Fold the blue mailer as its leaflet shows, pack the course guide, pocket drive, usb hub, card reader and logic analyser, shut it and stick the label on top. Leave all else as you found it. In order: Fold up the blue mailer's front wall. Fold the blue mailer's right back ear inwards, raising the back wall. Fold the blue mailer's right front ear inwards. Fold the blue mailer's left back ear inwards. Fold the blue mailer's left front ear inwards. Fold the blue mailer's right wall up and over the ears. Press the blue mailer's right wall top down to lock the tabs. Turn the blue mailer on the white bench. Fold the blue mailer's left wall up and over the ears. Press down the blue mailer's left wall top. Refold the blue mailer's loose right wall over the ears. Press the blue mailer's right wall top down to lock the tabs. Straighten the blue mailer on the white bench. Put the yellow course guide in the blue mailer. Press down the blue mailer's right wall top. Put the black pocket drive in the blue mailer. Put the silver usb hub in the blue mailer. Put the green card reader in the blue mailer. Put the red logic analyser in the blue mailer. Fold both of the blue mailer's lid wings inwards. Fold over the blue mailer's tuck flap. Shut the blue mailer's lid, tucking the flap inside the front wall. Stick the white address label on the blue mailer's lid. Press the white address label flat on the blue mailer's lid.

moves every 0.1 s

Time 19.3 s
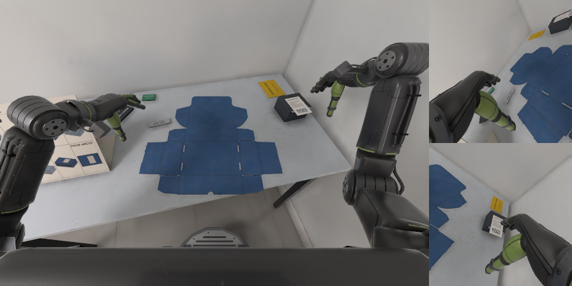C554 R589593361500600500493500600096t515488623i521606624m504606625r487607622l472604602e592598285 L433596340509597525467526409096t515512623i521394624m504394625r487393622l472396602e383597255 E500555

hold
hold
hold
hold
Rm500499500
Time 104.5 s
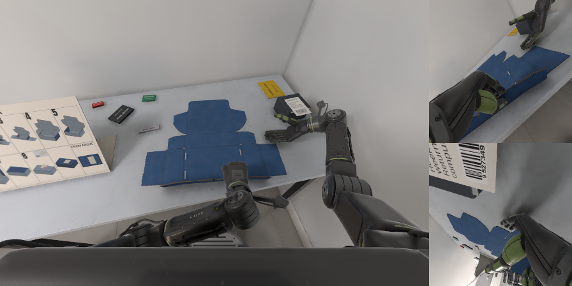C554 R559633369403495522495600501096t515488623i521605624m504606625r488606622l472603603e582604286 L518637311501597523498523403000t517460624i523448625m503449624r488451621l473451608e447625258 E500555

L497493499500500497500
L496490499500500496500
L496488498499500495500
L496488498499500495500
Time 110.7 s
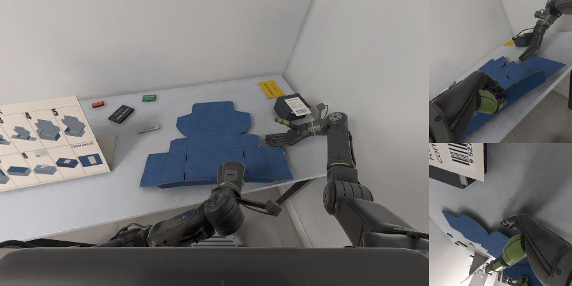C554 R559634364402495517495600502096t515488623i521605624m504606626r488606622l472603603e583607283 L518628306518596522491523403000t516460624i522447625m504449624r487451621l473451609e441625256 E500555

Rm499506498l500501499
hold
hold
Rm499507497l500499501
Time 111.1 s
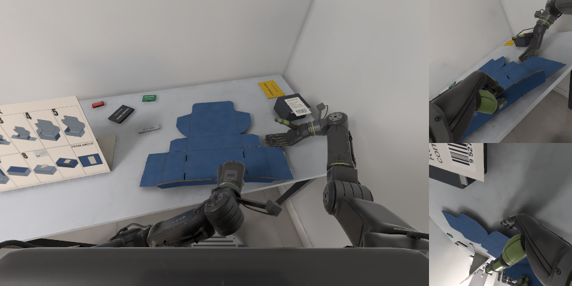C554 R559634364402495517495600502096t515488623i521605624m504606626r488606622l472604602e583607283 L517628306518596522491523403000t516460624i522447625m504449624r487451621l473451609e441625256 E500555

hold
Rl500500501
R500503497
hold
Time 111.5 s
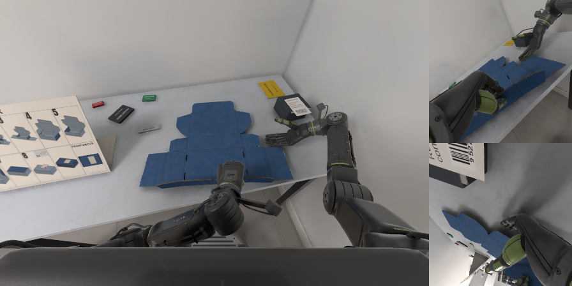C554 R559634364402495517495600502096t515488623i521605624m504606625r488606622l472603603e583607283 L518628306518596522491523403000t516460624i522447625m504449624r487451621l473451609e441625256 E500555

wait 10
Li497521489m501506498
hold
hold
hold
Rm498507498
hold
hold
hold
hold
Rm499506498
hold
hold
hold
hold
Rm498505498
hold
Lt499472486m500505498r501502499
hold
hold
hold
hold
hold
hold
hold
Rm499505498
Li497522488m501506497
hold
Rm499506498
Lm500505498
R498503498
R489501498498500497500
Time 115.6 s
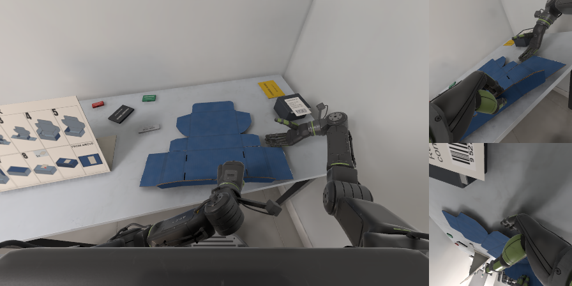C554 R559634364402496517496600502096t515488623i521605624m504607625r488606622l472603603e582607283 L517628306518596522491523403000t516460624i522447625m504449625r488451621l473451609e441625256 E500555

R479500499498500495500
R473499500499499495500
R474499501500499497500
R474500500501499500500
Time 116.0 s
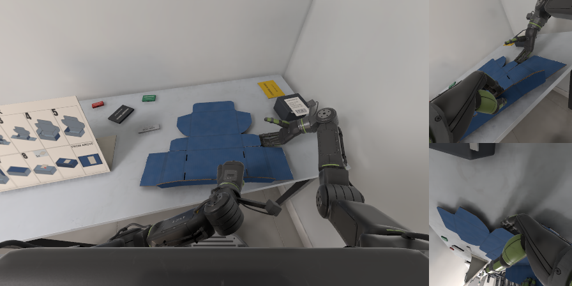C554 R549634364401502516502600500096t515488623i521605624m503608624r488606622l472603603e579609282 L517628306518596522491523403000t516460624i522448625m504449625r488451621l473451609e441625256 E500555

R474501499503498502500m500503500
R474501498504497503500
R473500498504498503500m501503500
R473499497505498504500
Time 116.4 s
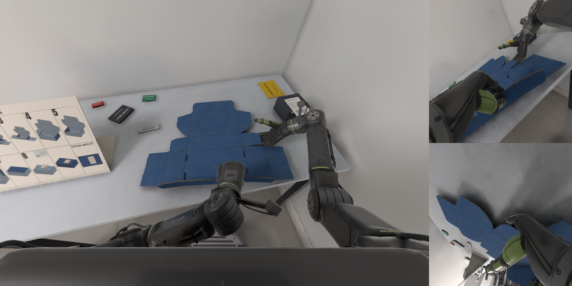C554 R538634364401498513499600506096t515488623i521606624m504608625r488606622l473603603e573612281 L517628306518596522491523403000t516460624i522447625m504449625r488451621l473451609e441625256 E500555

R473499497506497505500
R473499498507498505500m500502499l499502499
R476498498506498504500e493504496
R485498498i499500500m500501499l499503498
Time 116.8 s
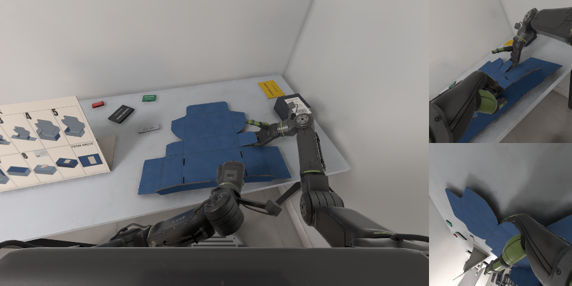C554 R529633363401491508493599514096t515488623i521607624m504609625r488606622l472604602e569614279 L517628306518596521492523403000t516460624i522447625m504450624r488452620l473451609e441625256 E500555

R495499499501500501500l499502499
R498499499m500499500
hold
Rm500499501
Ri501498500m500499501
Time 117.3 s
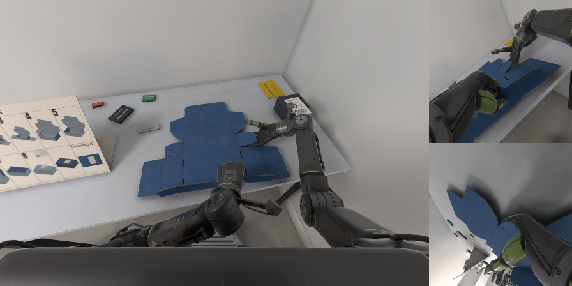C554 R528633363401491509492599514096t515488623i520607624m504608625r488606622l472605602e569614278 L517628306518596521492523403000t516460624i522447625m504450624r488452620l473451609e441625255 E500555

Ri501498501m500499501
Rm500499500l499500500
Ri500497501
Ri500496501
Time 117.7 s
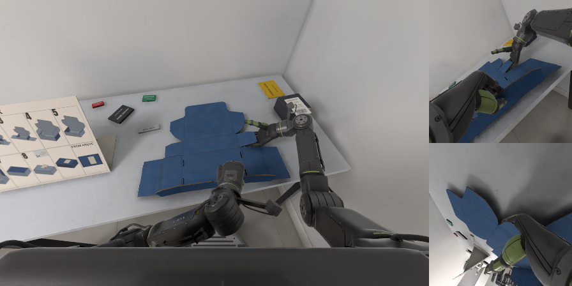C554 R528633363401491509492599514096t515488623i521607624m504606625r488606622l472605602e569614278 L517628306518596521492523403000t516460624i522447625m504450624r488452620l473451609e441625255 E500555

Ri500496501l499500500
Ri500496501 Li497524488r500502499
Ri500495501l499499501
Ri500494501
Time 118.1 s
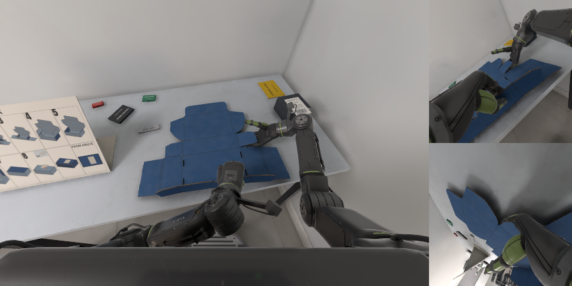C554 R528633363401491509492599514096t515488623i521605624m504606625r488606622l472604602e569614278 L517628306518596521492523403000t516460624i521447626m504450624r488452620l473451609e441625255 E500555

Ri500494502
Ri500494502l499501500
Ri500492502l500501499
Ri500492502
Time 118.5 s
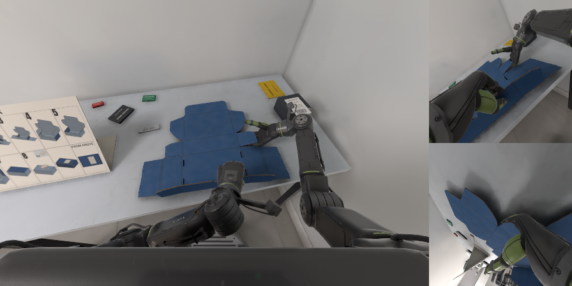C554 R528633363401491509492599514096t515488623i521601625m504606625r488606622l472603603e569614278 L517628306518596521492523403000t516460624i521447626m504450625r488452620l473451609e441625255 E500555

Ri500492502 Lt498473487i498524487m500504498
Ri499493502
Ri499494501
hold
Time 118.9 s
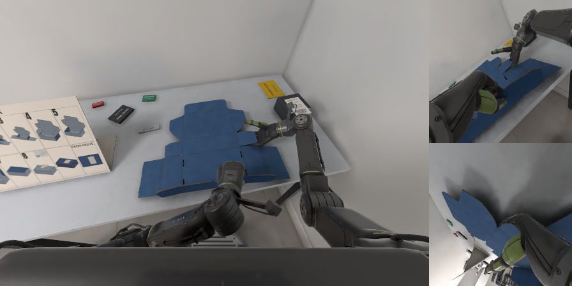C554 R528633363401491509492599514096t515488623i521597627m504606625r488606622l473601604e569614278 L517628306518596521492523403000t516460624i520447625m504450624r488452620l473451609e441625255 E500555

Ri500497500
Rl498505497
Ri500497501
Ri499495501l498505497
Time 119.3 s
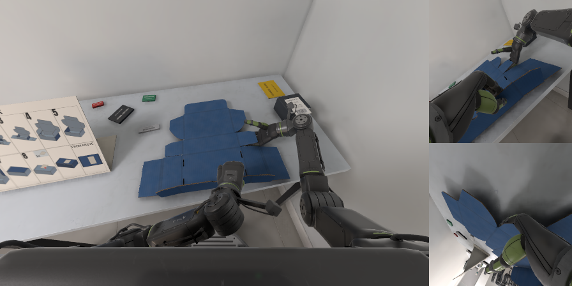C554 R528633363401491509492599514096t515488623i521597626m504606625r488606622l472602603e569614278 L517628306518596521492523403000t516460624i520447625m504450624r488452620l473451609e441625255 E500555

Ri499496501l498506496
Li499523487r501503499
Ri500497500
Ri500497500
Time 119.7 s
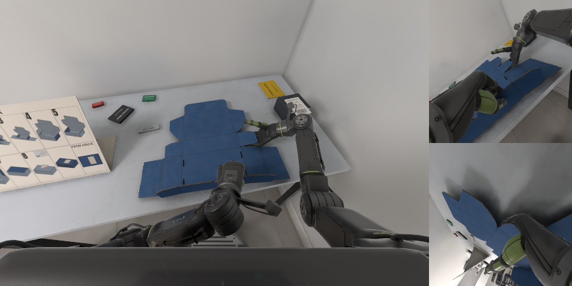C554 R528633363401491509492599514096t515488623i520597626m504606625r488606622l472604602e569614278 L517628306518596521492523403000t516460624i520447625m504450624r488453620l473451609e441625255 E500555

hold
Ri500495502l499504497
Ri501494502
Ri501496501
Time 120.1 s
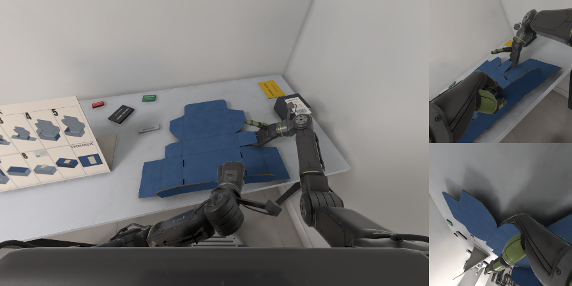C554 R528633363401491509492599514096t515488623i520597627m504606625r488606622l472605602e569614278 L517628306518596521492523403000t516460624i520447625m504450624r488453620l473451609e441625255 E500555

Ri501498500
Ri500500499
hold
R501499499i500499500l498503498 L500500499500500501500
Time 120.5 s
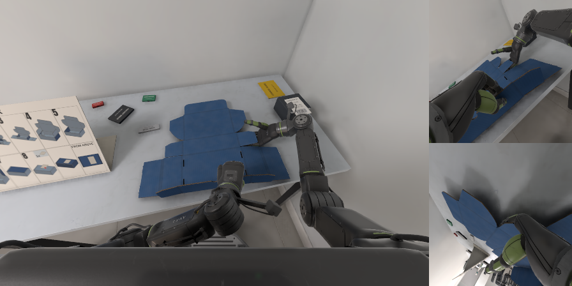C554 R528633363401491509492599514096t515488623i521598626m504606625r488606622l472605602e569614278 L517628306518596521492523403000t516460624i520447625m504450624r488453620l473451609e441625255 E500555

R505499499500499500500i500496501 L500504499500500502500
R507498499500498500500i500495502 L500506499499501504500
R508498499l499502498 L500507499499500504500
R507499499501498500500i500498500 L501507499499500504500t497473487r500504498
